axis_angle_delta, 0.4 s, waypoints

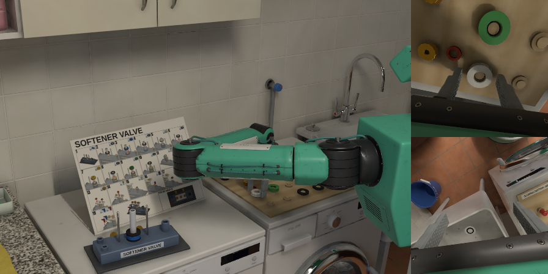R 460 -333 216, 0 0 -100, 0 100 0, 110. L 496 302 32, 1 0 -100, -92 -39 0, 58. Base. Camera -1030 911 869, 90 -25 -37, -26 -97 2

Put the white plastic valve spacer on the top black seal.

right position: 0.0 0.0 0.0; rotation: -0.04 -1.00 -0.05 0.1
left position: 0.0 0.0 -0.3; rotation: -0.02 -0.72 0.69 0.1; gripper: 2.9
base: 0.0 0.0 0.0
